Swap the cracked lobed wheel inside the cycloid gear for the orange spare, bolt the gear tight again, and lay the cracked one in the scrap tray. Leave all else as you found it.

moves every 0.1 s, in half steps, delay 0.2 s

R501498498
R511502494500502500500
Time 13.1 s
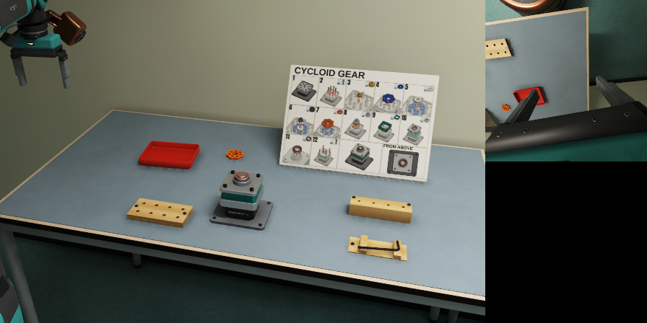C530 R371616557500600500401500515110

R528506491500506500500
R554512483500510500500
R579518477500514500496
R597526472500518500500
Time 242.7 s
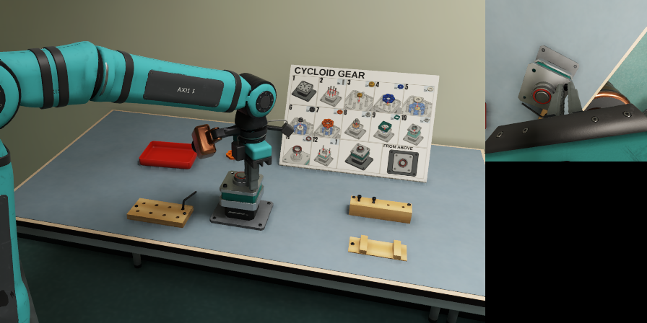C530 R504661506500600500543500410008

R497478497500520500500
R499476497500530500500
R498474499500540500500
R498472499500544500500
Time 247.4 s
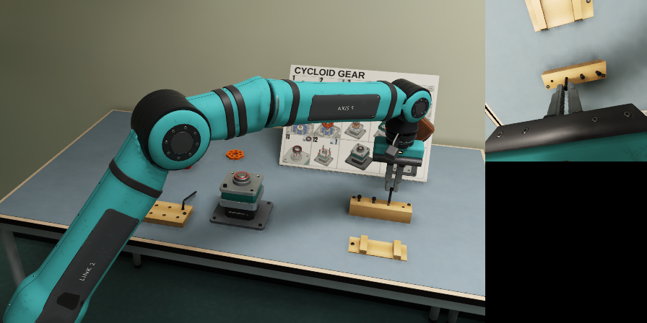C530 R590667512500600500403500524008

hold
R498500499
hold
R498504499
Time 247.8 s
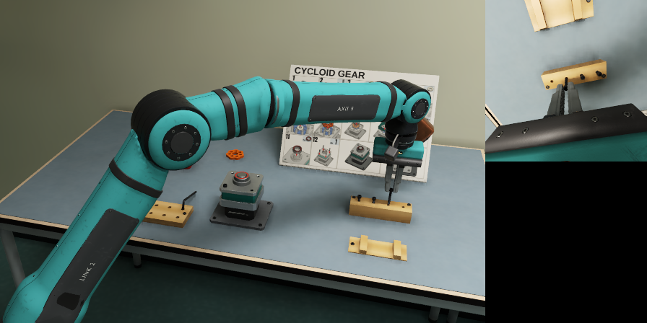C530 R590668512500600500403500524008

R496504498
hold
hold
hold
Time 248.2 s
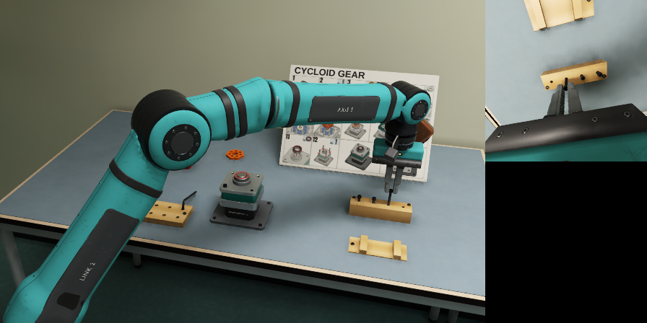C530 R590669512500600500403500524008

R499500497
R499504497
R499510497
R499512497
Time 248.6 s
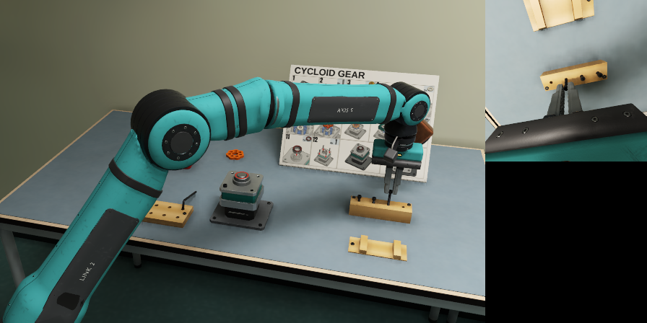C530 R590669512500600500403500524008

R498514499
R498512499
R498512499
R498512499
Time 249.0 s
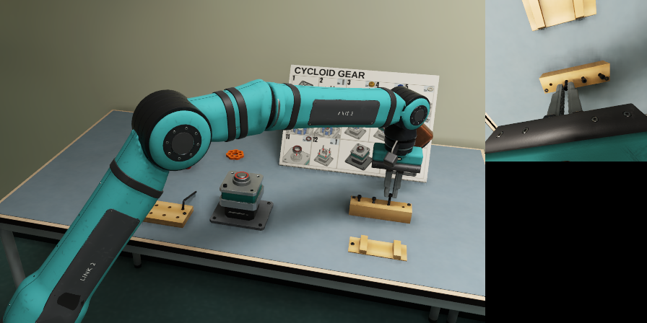C530 R590672512500600500403500524008

R498510499
R498508499
hold
hold
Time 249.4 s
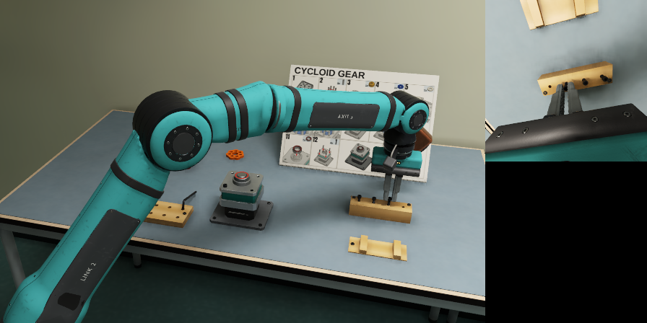C530 R590675512500600500403500524008

hold
hold
R496496498500502500514
R498498499500502500507
hold
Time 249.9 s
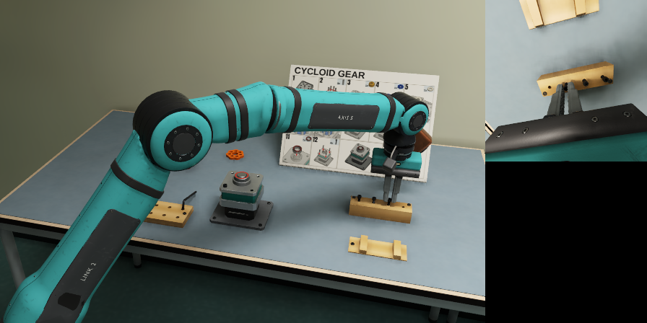C530 R590675512500600500403500524008

hold
hold
hold
hold
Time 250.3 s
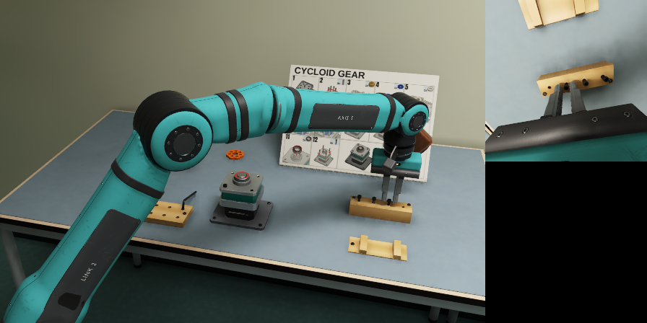C530 R590676512500600500403500525015

hold
R496490498
R497484497500504500500
R497472497501506498500
R497466497501510498500
R492462498500514500500
R485466500500522500500
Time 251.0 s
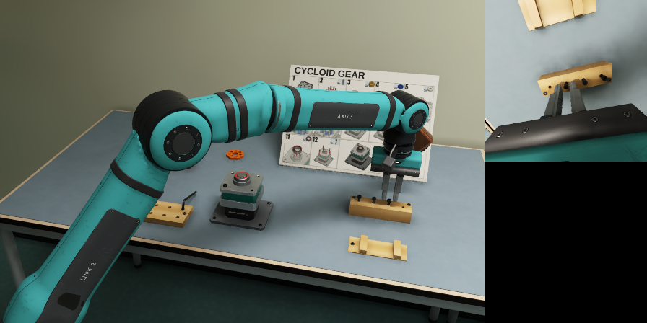C530 R590674512500600500404500527015

R474470499500532500500
R461474498500540500500
R453474496500546500500
R452476495500548500500
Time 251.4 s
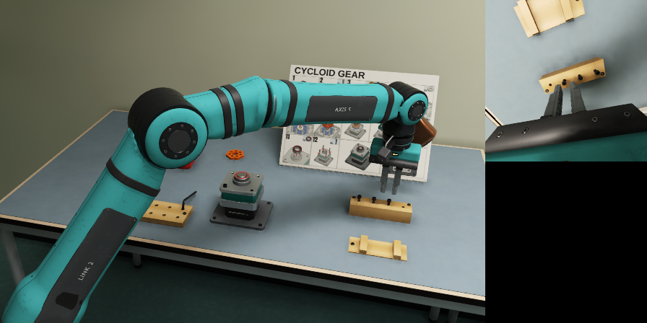C530 R588669512500600500407500538015

R452476495500548500500
R451476497500548500500
R451476497500548500500
R451476497500548500500
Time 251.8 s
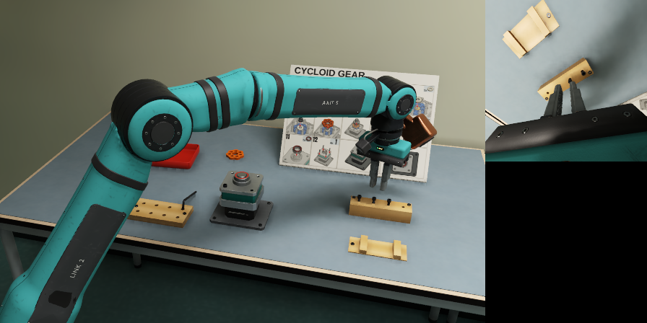C530 R581665512500600500421500562015

R451476497500548500500
R449476496500548500500
R449476496500548500500
R446480497500548500500
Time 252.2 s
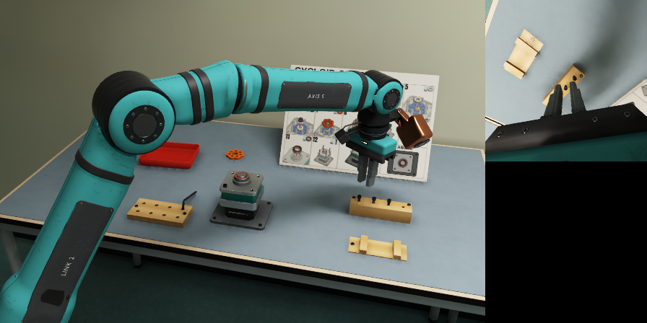C530 R573662512500600500442500581015

R442482497500548500500
R437488497500548500500
R434488494500548500500
R435490492500548500500
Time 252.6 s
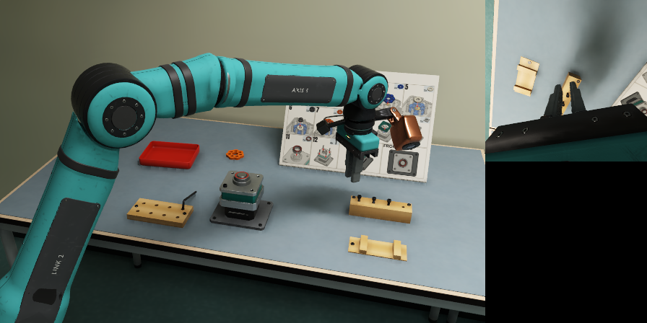C530 R564659511500600500467500595015

R435488492500548500500
R437488493500548500500
R436486495500548500500
R434488494500548500500
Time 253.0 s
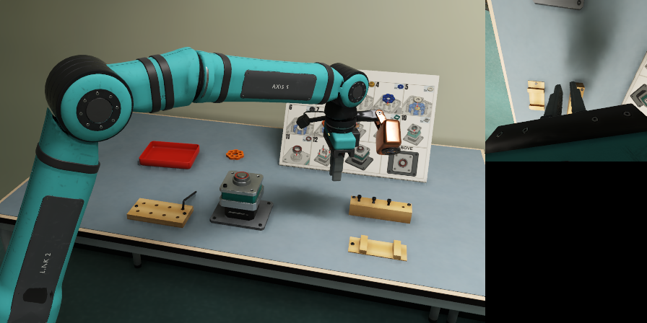C530 R553657510500600500495500600015

R433488493499548502500
R434488494499548502500
R434488494500548500500
R433488493500548500500
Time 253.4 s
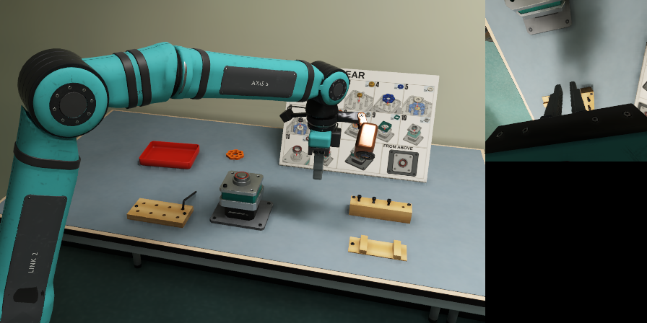C530 R543656510500600500524500597015

R433488493500548500500
R433488493500548500500
R434490494500546500500
R436490495500546500500
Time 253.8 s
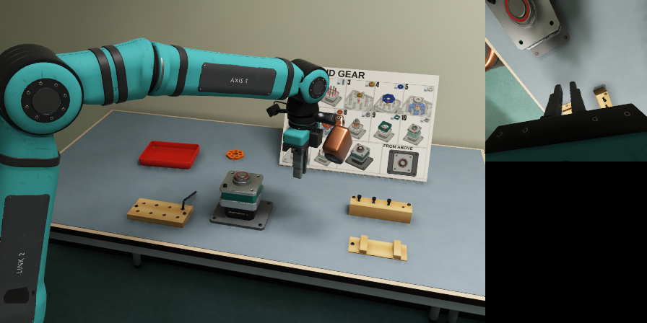C530 R532654509500600500551500586015

R437492497499548502500
R438492500499548502500
R439494498499548502500
R439496498500548500500
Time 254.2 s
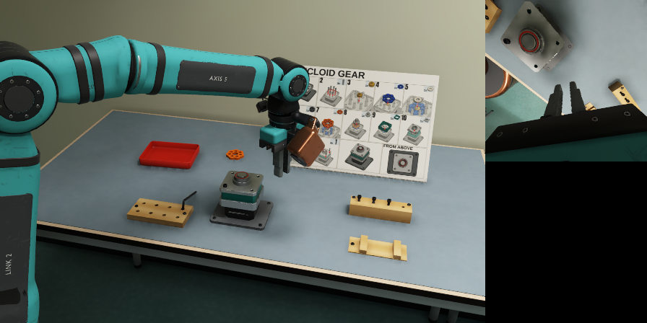C530 R521653508501600500572500569015

R439496498502548501500
R441498499502548501500
R441498499500548500500
R440498501500548500500
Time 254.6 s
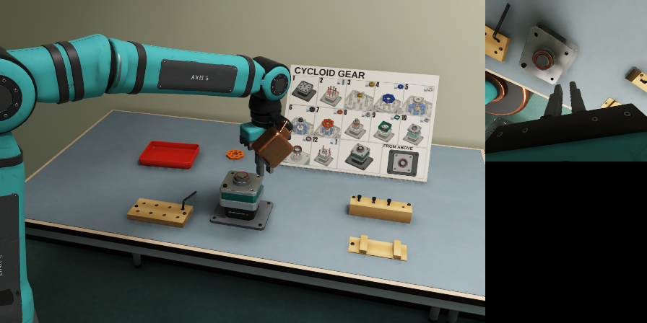C530 R511653508500600500589500545015

R440498501500548500500
R440498501500548500500
R442506502500548500500
R445512505502548501500
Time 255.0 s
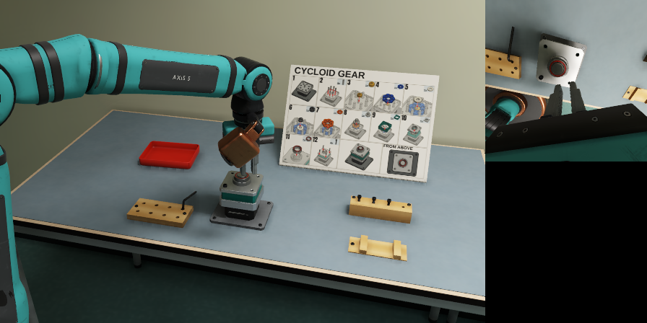C530 R501653508501600500598499518015

R452516504502548501500
R461518504501546503500
R471518502499546502500
R482518501499548502500
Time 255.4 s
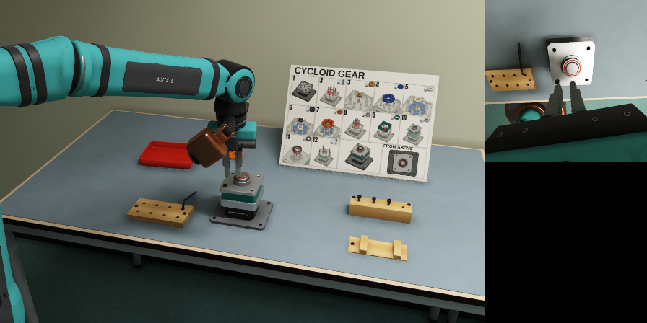C530 R492655509501600500599499489015

R491518500500548500500
R496518500500546500500
R496516498500540500500
R496512498500532500500
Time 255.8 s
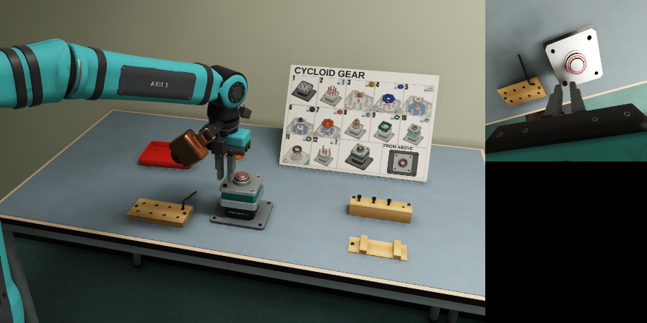C530 R489658510500600500593500462015

hold
hold
R498498499
hold
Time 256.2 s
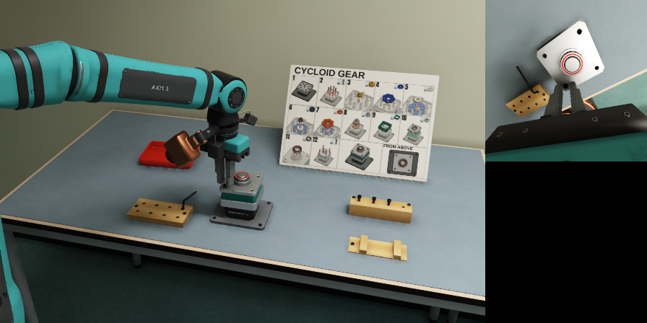C530 R488661510500600499583500444015

hold
R496500498
R496504498500500500503
R496506498
R496508498
R496504498501500498496
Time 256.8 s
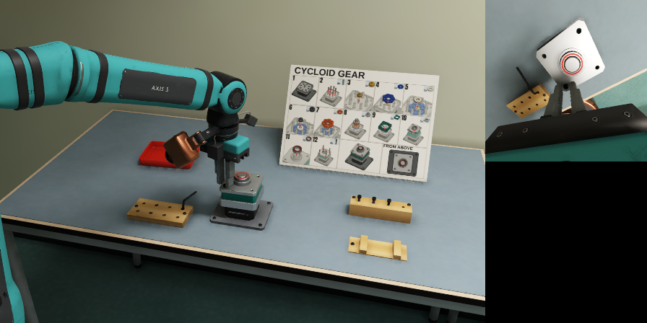C530 R488662510500600499583500444016

hold
hold
hold
hold
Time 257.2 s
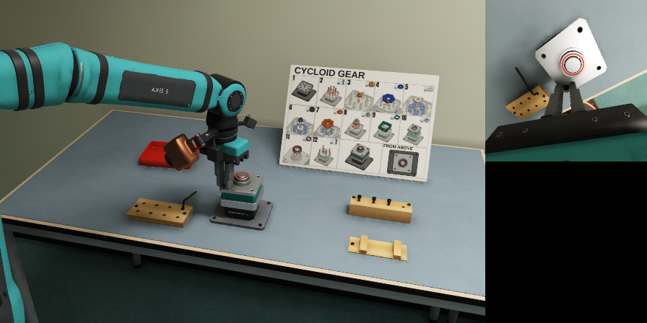C530 R488663510500600500583500444014

hold
R498498499500500500486
hold
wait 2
R498498499502478501500
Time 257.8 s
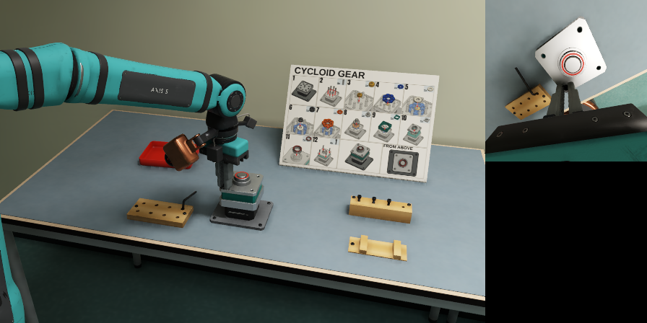C530 R488663509500600500583500444009

R498498499502436501500
R498498499500398500500
R498498499500376500500
R498498499500370500500
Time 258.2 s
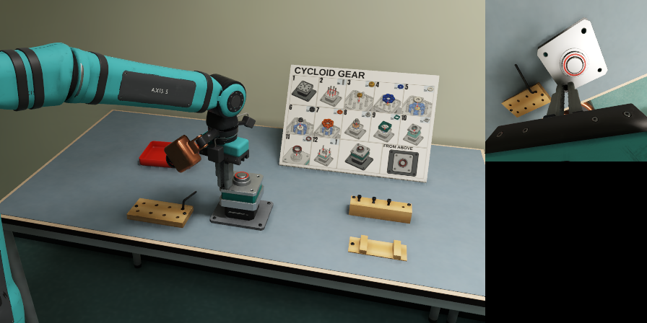C530 R488663509500600500589500455009

R498498499500368500500
R496498498500368500500
R496498498501368498500
R496498498501368498500
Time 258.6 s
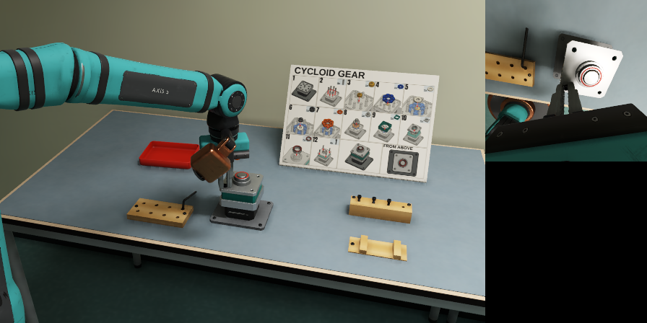C530 R488663510499600500596501527009

R496498498501368498500
R496498498500368500500
R496498498500368500500
R496498498500368500500
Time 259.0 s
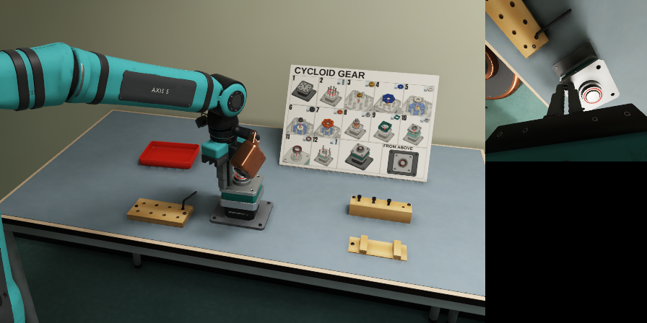C530 R488663510500600500550500587009

R496498498500366500500
R496498498500366500500
R496498498502368501500
R496498498502368501500
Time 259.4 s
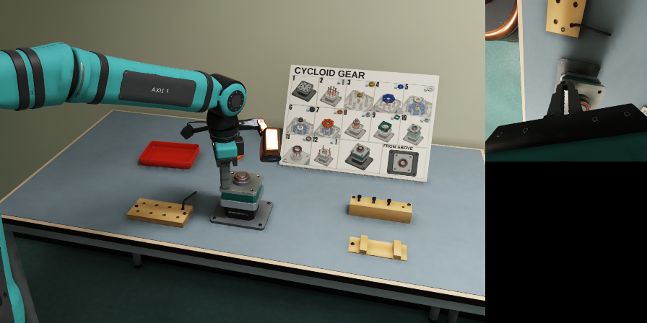C530 R488663510500600500474500597009

R496498498499368502500
R496498498500368500500
R496500498500368500500
R496500498502368501500
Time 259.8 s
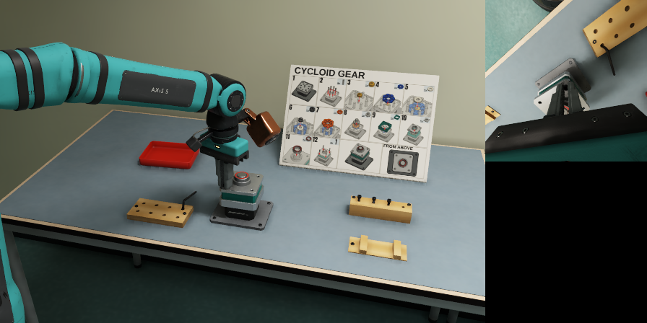C530 R488663510500600500414500551009

R496500498499368502500
R496500498499368502500
R496500498499368502500
R496500498499368502500
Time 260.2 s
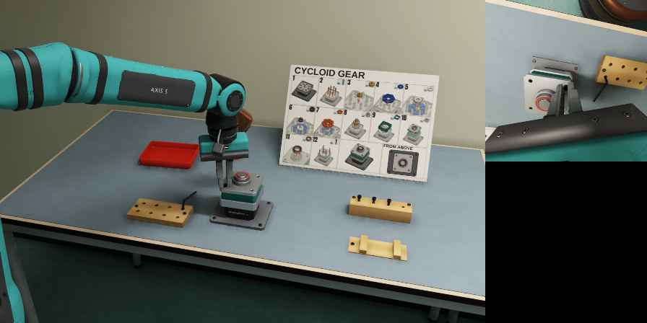C530 R488663510501600500403501475009

R496500498499368502500
R496500498499368502500
R496500498499368502500
R498500499499368502500
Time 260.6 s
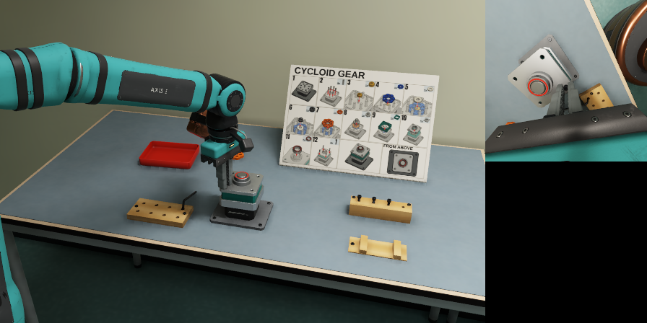C530 R488663510500600500448500414009

R498498499500368500500
R498498499500390500500
R498498499500432500500
hold
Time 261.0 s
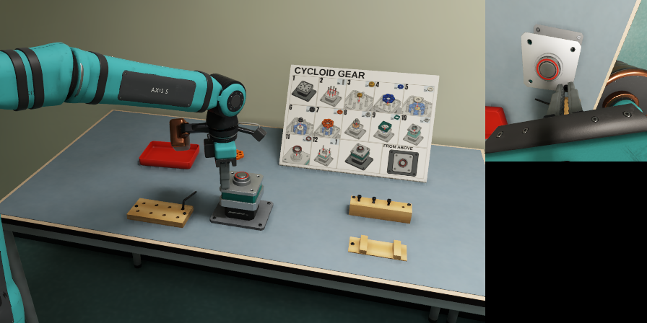C530 R488663509500600500523500403009

hold
hold
hold
R498498499500500500514
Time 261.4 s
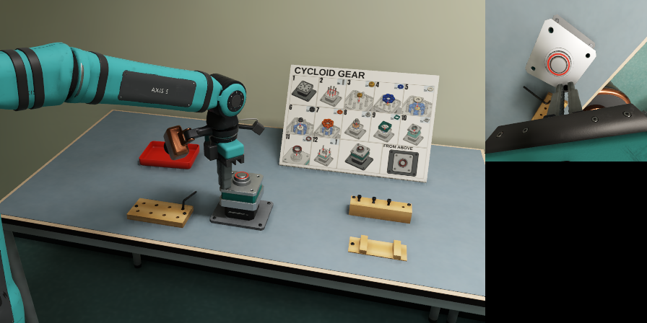C530 R488663509500600500551500414009

R498498499500500500505
R498498499500508500500
R498498499500544500500
R498498499500584500500
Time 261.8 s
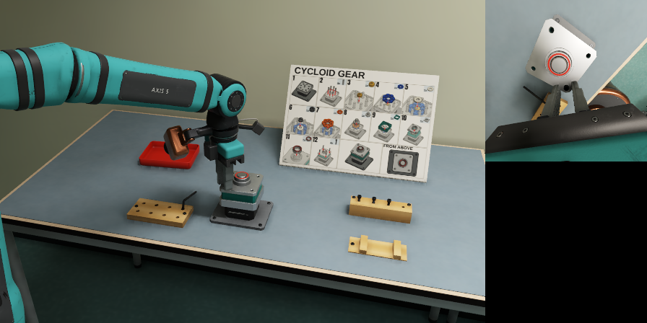C530 R488663510500600500551500414014

R498498499500616500500
R499496497501628498500
R499496497501632498500
R498496499501632498500
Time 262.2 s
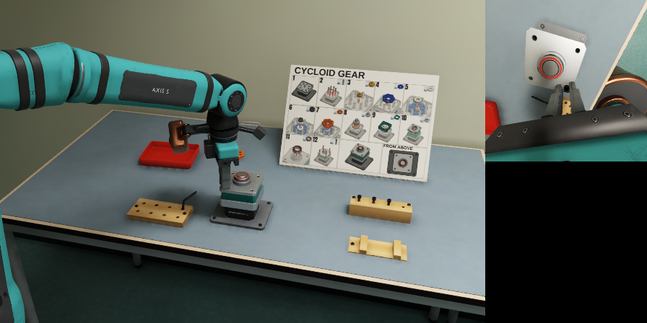C530 R488663510499600500515500401014

R496496498500632500500
R496498498500632500500
R497498497500632500500
R499498497501632498500
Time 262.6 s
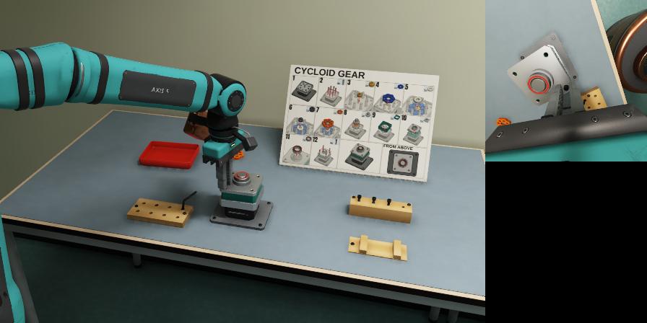C530 R488663510500600500441500419014

R499498497501632498500
R498496499501632498500
R498496499501632498500
R498496499501632498500
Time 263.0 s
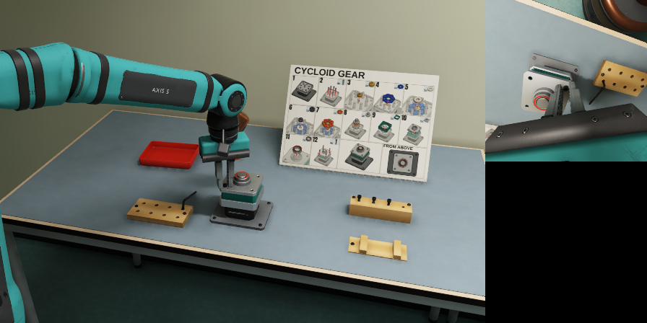C530 R488663509500600500401500484014

R498498499500632500500
R498498499500632500500
R498498499500632500500
R498498499498632499500
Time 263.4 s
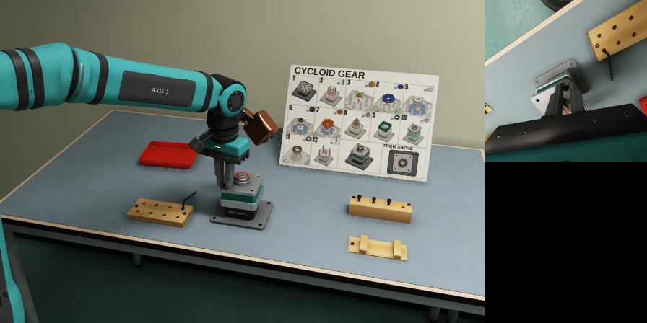C530 R488663510500600500418500558014

R496498498498632499500
R496498498498632499500
R498498499500632500500
R498496499500632500500
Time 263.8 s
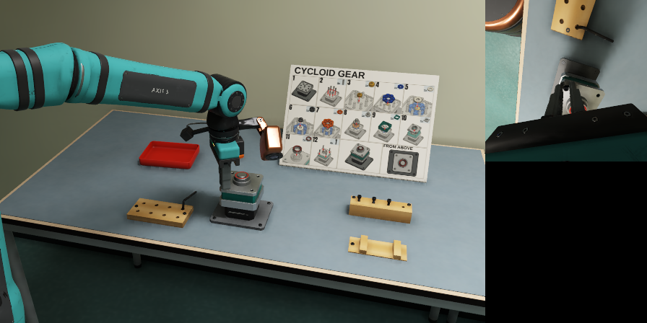C530 R488663510500600500483500598014

R498498499500632500500
R498498499500632500500
R498498499500632500500
R498496499500632500500
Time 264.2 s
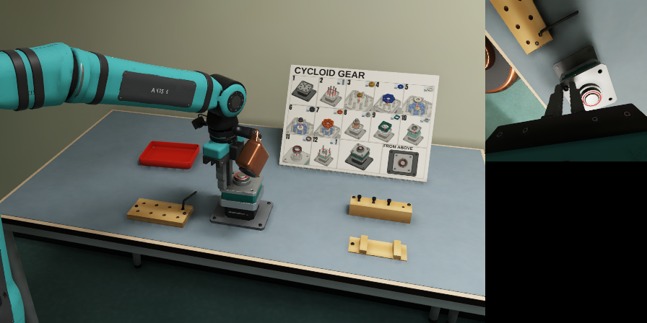C530 R488663510500600500557500582014

R498496499499632502500
R498496499499632502500
R499498497499632502500
R499496497500626500500
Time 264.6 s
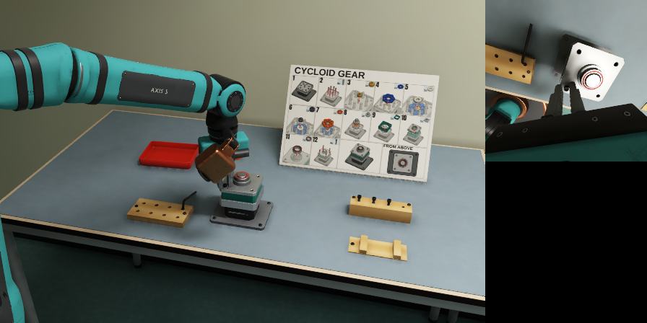C530 R488663510500600500598500518014

R497496497500590500500
R496496498
hold
R498496499
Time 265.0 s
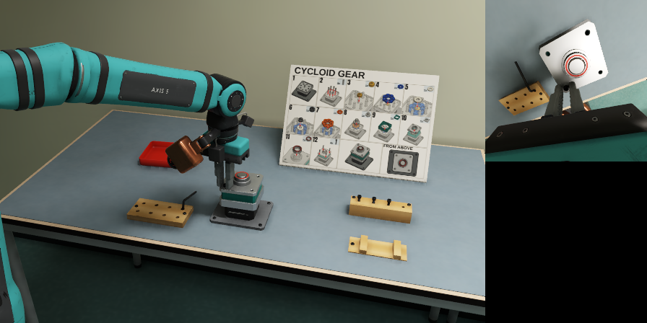C530 R488663510500600500586500449014

hold
R498496499500500500486
hold
hold
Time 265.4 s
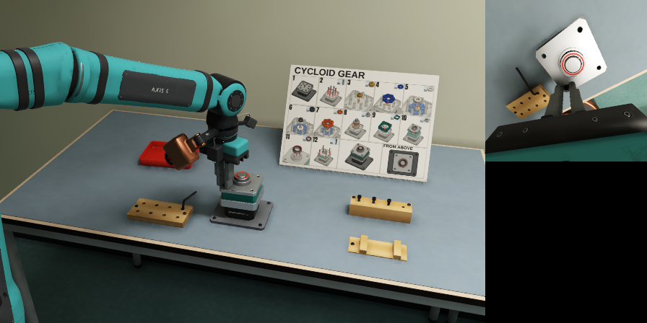C530 R488663510500600500583500444014

hold
R498498499500492500500
R498498499500456500500
R498498499500414500500
R498498499502384501500
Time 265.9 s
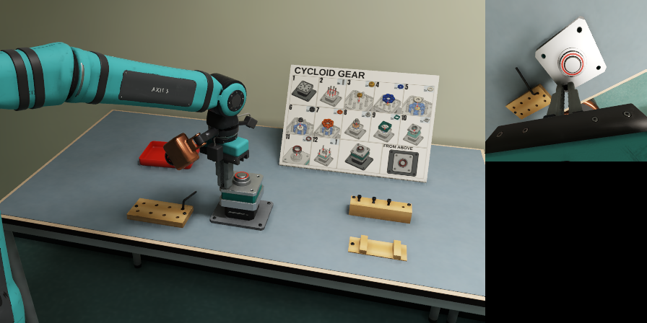C530 R488663509500600499583500444009

R497498501502372501500
R497498501500368500500
R496498500501368498500
R496498500501368498500
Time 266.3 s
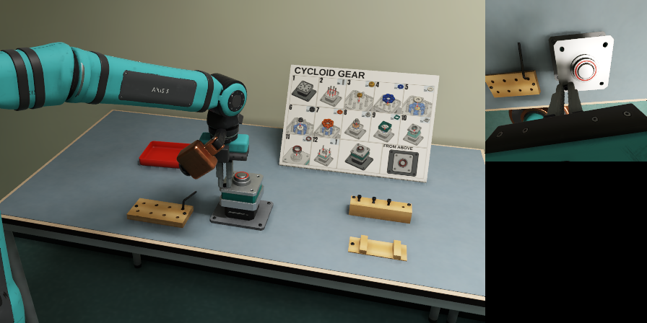C530 R488663510499600500600501498009

R496498500503368499500
R496498498502366501500
R496498498500366500500
R496498498500366500500
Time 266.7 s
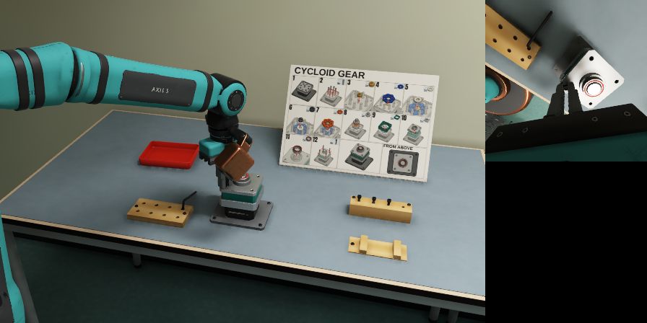C530 R488662510500600500573500568009

R496498500500368500500
R496498500502368501500
R496498500502366501500
R496500498502366501500
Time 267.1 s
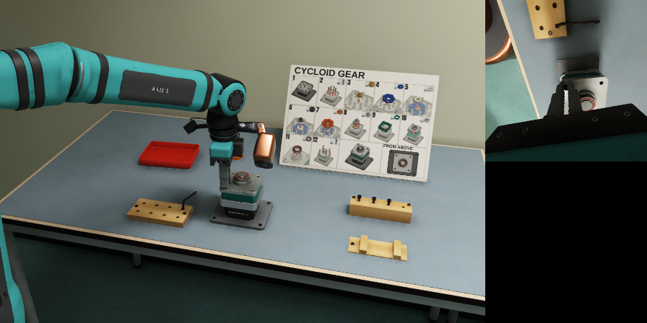C530 R488662510500600499504501600009

R496500498502366501500
R496500498502368501500
R496500498500368500500
R496500498499366502500
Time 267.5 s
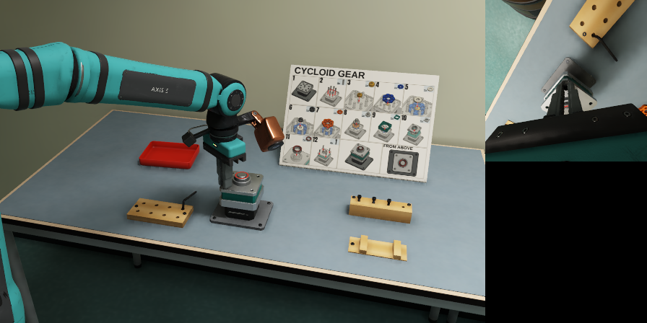C530 R488662510500600500432501573009

R496500498499366502500
R496500498499366502500
R496500498501368503500
R496500498501368503500
